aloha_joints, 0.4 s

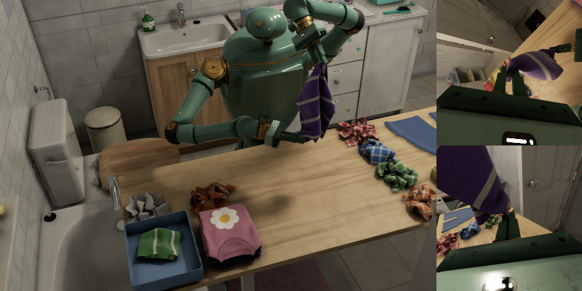R joints 71 47 -60 119 51 -25 29, 567 -40 256, 58 81 -8, 81 -57 10, 2. L joints 148 8 -82 76 140 -141 60, 516 40 519, 68 20 -71, -58 -45 -68, 13. Torso joints 239. Base. Camera 1736 -584 1243, -77 16 -62, 26 96 -7
[2.585, 0.133, -1.425, 1.335, 2.446, -2.460, 1.048, 0.12, 1.235, 0.815, -1.055, 2.081, 0.892, -0.441, 0.505, 0.02, 0.239, 0.000, 0.000, 0.000]

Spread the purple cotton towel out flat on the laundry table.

[2.510, 0.238, -1.374, 1.472, 2.421, -2.408, 1.024, 0.09, 1.699, 0.925, -1.347, 2.061, 1.448, -0.587, 0.210, 0.03, 0.239, 0.000, 0.000, 0.000]
